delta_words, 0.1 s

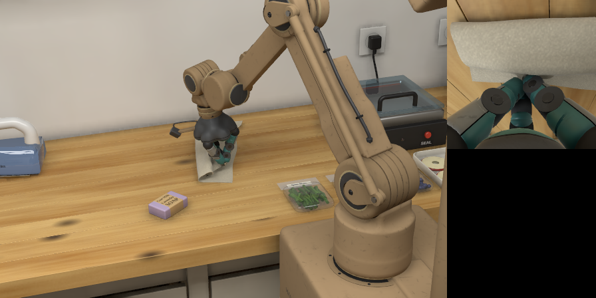R -36 846 1680, 17 98 1, 46 -9 89, 0, tips 0 -7 118, 11 6 121, -8 5 119. Camera 885, -2 44 90, 100 4 0

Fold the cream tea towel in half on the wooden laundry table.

R right 1 up 11 near 4 open 10t500519483i475486476m521488478
